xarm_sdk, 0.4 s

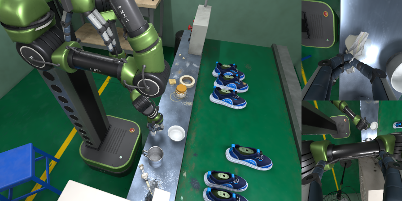R 261 -217 1399, 0 0 -100, 100 0 0, 126, tips 0 -75 146, 12 74 147, -12 74 147. L 433 -87 764, 1 0 -100, 100 0 1, 0, tips 0 5 142, 12 -6 144, -12 -6 144. Camera 573 -612 1680, -19 61 -77, 96 29 -1
right.set_servo_cartesian([261.1, -216.5, 1399.4, -179.9, 0.0, 90.0])
right.set_gripper_position(850)
right.move_thumb(0.0, -74.8, 145.6)
right.move_index(11.5, 73.6, 146.7)
right.move_middle(-11.5, 73.6, 146.7)
left.set_servo_cartesian([432.7, -87.1, 764.0, 179.5, 0.2, 89.9])
left.set_gripper_position(0)
left.move_thumb(0.0, 4.6, 141.6)
left.move_index(11.5, -6.5, 143.8)
left.move_middle(-11.5, -6.0, 143.9)

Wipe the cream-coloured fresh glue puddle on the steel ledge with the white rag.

right.set_servo_cartesian([262.5, -217.7, 1398.9, -180.0, 0.0, 90.0])
left.set_servo_cartesian([448.7, -96.3, 759.3, 179.7, 0.1, 89.9])
left.move_thumb(0.0, -8.0, 135.3)
left.move_index(11.5, 4.5, 138.8)
left.move_middle(-11.5, 5.4, 139.1)
